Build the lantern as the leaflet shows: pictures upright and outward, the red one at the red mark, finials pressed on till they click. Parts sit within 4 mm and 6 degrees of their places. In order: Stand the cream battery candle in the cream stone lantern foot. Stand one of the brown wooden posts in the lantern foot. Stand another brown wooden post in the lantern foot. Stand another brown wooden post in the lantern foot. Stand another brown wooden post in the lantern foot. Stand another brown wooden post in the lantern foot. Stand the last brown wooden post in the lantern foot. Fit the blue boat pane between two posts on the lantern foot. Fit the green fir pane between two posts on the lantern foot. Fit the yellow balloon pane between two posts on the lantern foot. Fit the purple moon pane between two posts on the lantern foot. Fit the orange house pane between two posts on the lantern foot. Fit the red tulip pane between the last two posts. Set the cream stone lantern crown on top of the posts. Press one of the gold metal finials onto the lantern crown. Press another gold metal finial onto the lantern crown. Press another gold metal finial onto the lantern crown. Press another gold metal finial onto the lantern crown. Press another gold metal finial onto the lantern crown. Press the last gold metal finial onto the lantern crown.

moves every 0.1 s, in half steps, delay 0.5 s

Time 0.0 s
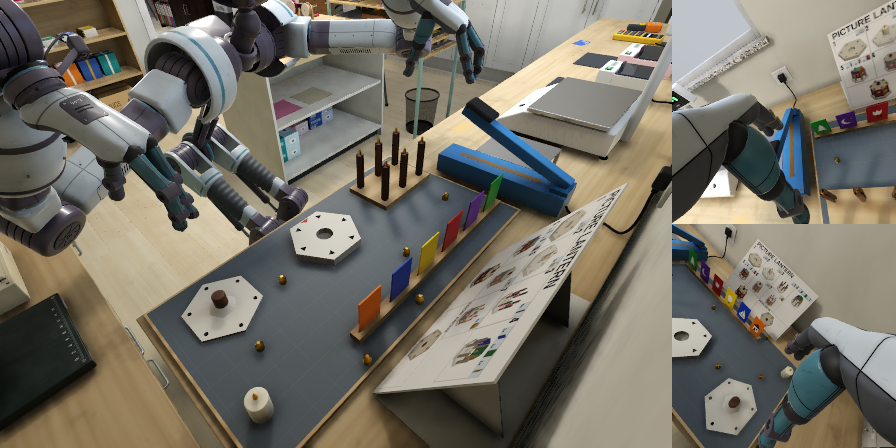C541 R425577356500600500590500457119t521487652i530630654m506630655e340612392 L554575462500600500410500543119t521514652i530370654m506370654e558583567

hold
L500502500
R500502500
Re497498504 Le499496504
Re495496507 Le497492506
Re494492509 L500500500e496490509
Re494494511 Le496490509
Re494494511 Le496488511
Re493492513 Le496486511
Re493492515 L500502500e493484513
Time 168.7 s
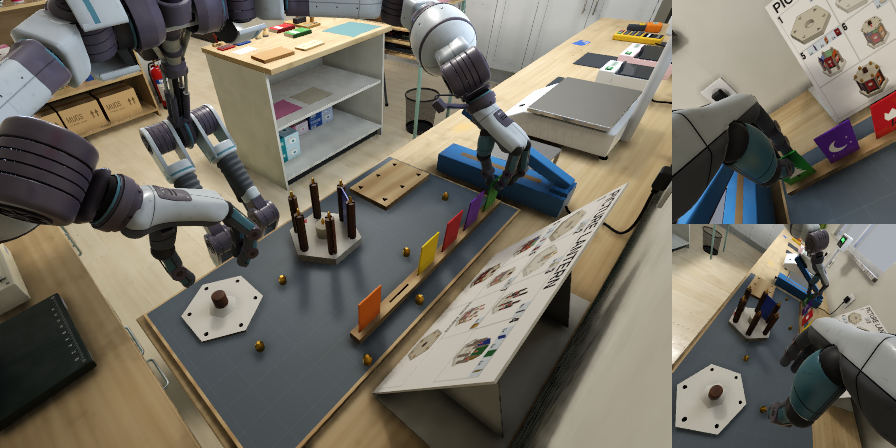C541 R445599344500600500583500556062t521517653i530599655m505599655e327570369 L585625423505600494430508571001t522455654i530434655m505434655e545556558

hold
hold
L500488500
L500474500
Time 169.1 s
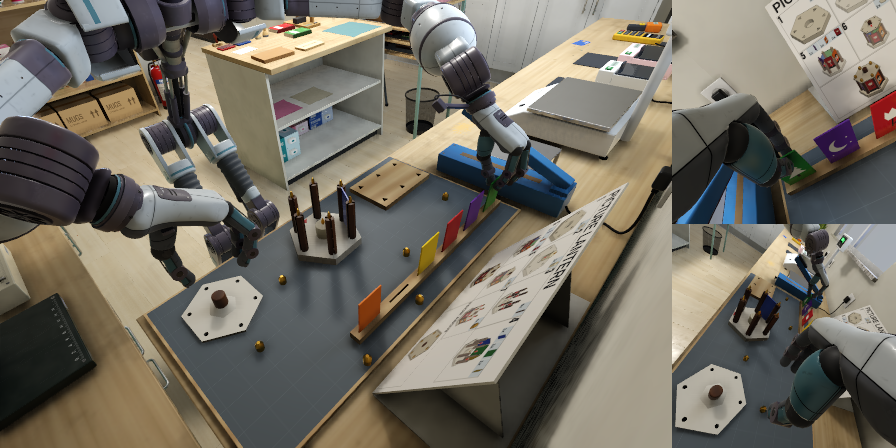C541 R445599344500600500583500556062t521517653i530599655m505599655e327570369 L585626423505600494430508571000t522453652i529435654m506435654e545556559

L498452500500502500500
L492442498500506500500
L485444495500516500500e502472509
L477456491500524500500
L469468492500532500500
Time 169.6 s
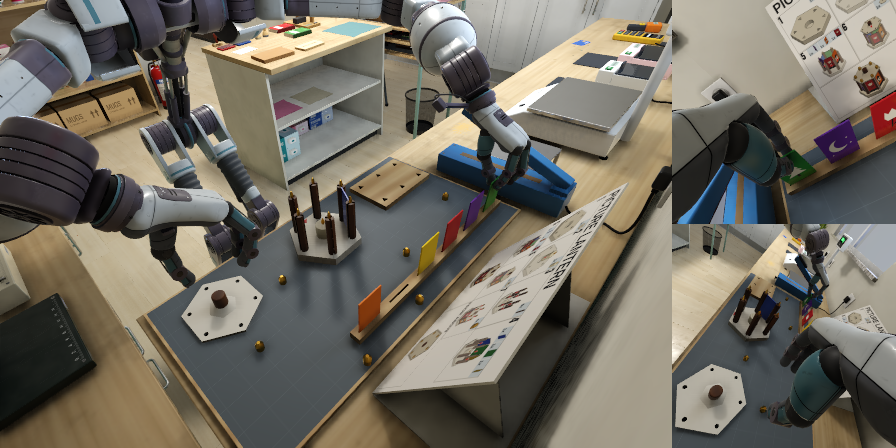C541 R446599344500600500583500556062t521517653i530599655m505599655e327570369 L585623423506600494430508571000t522453653i530435654m505435655e545555559

L463474491500536502500
L459478490500538502500
L460476488500540502500
L462476488500540502500
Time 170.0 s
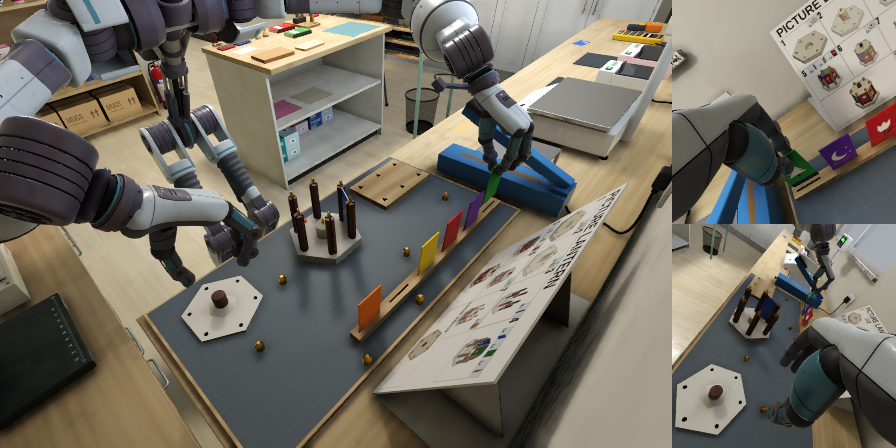C541 R445599344500600500583500556062t521517653i530599655m505599655e327570369 L582613423505600494437508577000t522453653i530435654m505435655e546550560

L463478489500540502500e501492496
L462480488500540502500e501492494
L462476488500538500500
L461476490500538500500
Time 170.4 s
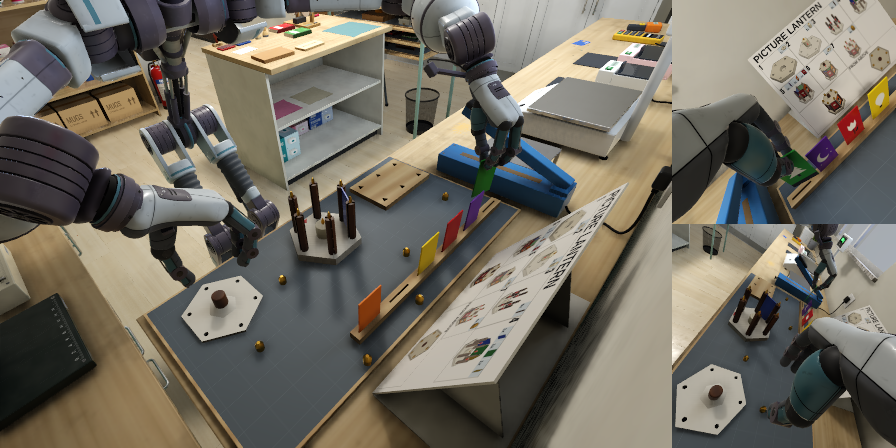C541 R445599344500600500583500556062t521517653i530599655m505599655e327570369 L575609421504600493456508589000t522453653i530435654m505435655e546549562

L462476488500540502500
L463480491502540502500
L463480489502540502500
L462478488500538502500
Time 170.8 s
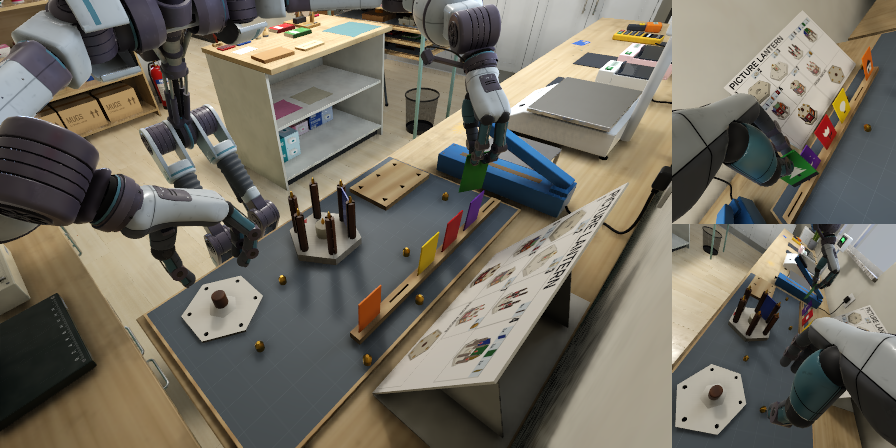C541 R445599344500600500583500556062t521517653i530599655m505599655e327571369 L567604419502600492482508598000t522453653i530435654m505435655e546548561

L460476486500538502500e500500469
L460478488502538502500
L460476486502540500500
L462478488502540500500
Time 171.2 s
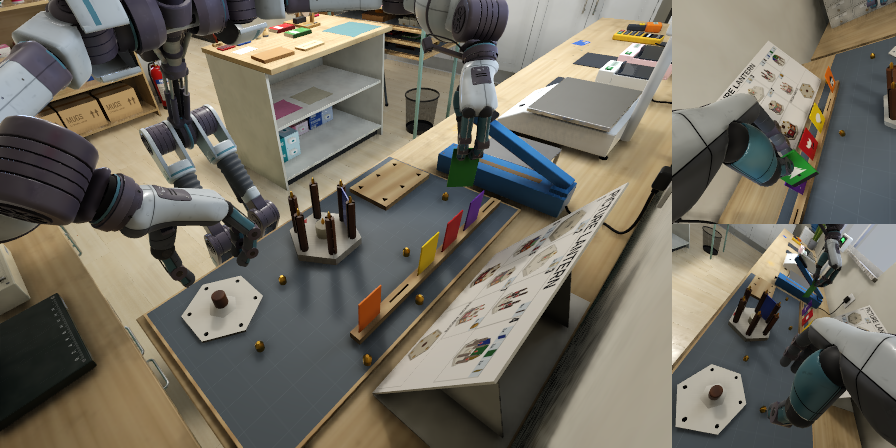C541 R445599344500600500583500556062t521517653i530599655m505599655e328571369 L559599416500600492512508599000t522453653i530435654m505435655e546549557

L462478488500538500500
L462480488500538502500
L460480488502538502500e493496452
L460482488502540500500e494492448
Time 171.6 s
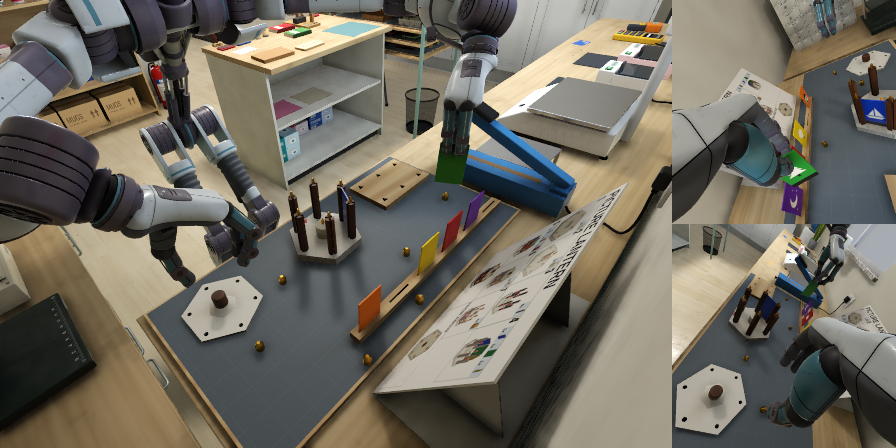C541 R445599344500600500583500556062t521517653i530599655m505599655e328571369 L552595414497600492535508593000t522453653i530435654m505435655e546549553

L460484486502540500500e492494447
L462498488502538500500e492504447
L464494485500538500500m501508496e490500447
L462498486502538500500e488502445
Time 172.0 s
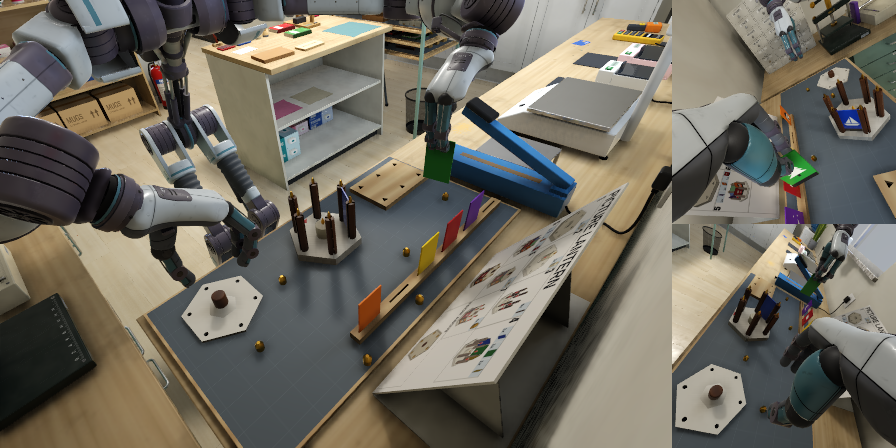C541 R445599344500600500583500556062t521517653i530599655m505599655e328571369 L544590412495600493559509581000t522453653i530435654m505435655e545551545

L462500488502538502500e486504444
L460498488502538502500e484500444
L460498488502540500500e482498444
L460500488502540500500e482500444
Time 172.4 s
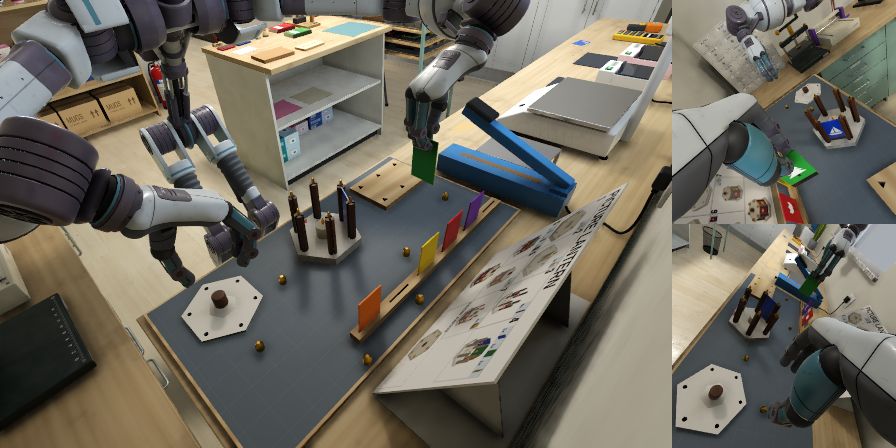C541 R446599344500600500583500556062t521517653i530599655m505599655e327570369 L535588409494600495580508559000t522453653i530435654m506435654e543550533

L460500488502538500500e482500444
L462500488500538500500e480496445
L462502488500538500500e478496445
L461502490502538500500
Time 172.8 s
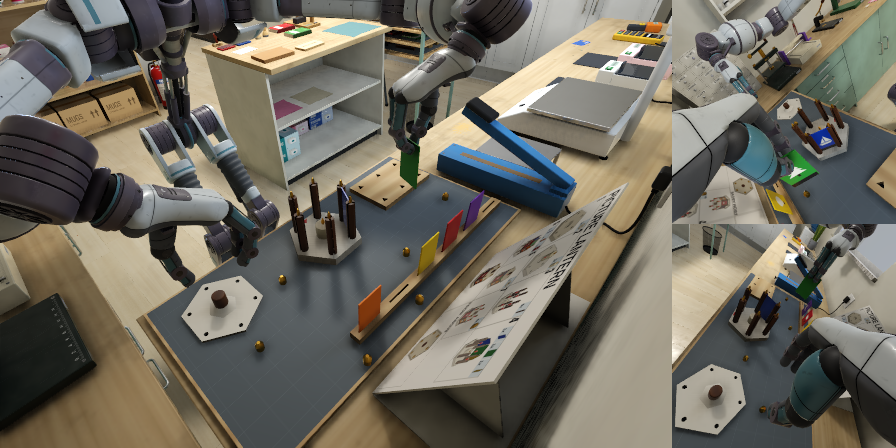C541 R446599344500600500583500556062t521517653i530599655m505599655e327570369 L528588408492600497592509539000t522453653i530435654m506435654e541551525

L461504490502538500500
L462500486500540500500
L462500486500540500500
L460500488502538500500e472490446
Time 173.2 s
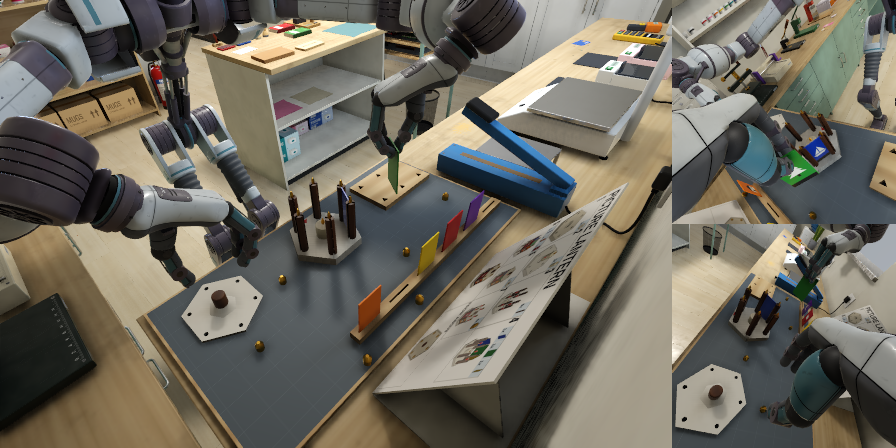C541 R446598344500600500583500556062t521517653i530599655m505599655e327570369 L519588405491600499599509509000t522453653i530435654m506435654e537550512

L460500488502538500500e471486450
L460498488502538498500e471476451
L458498488500540500500e472468454
L460496488500540500500e472460456
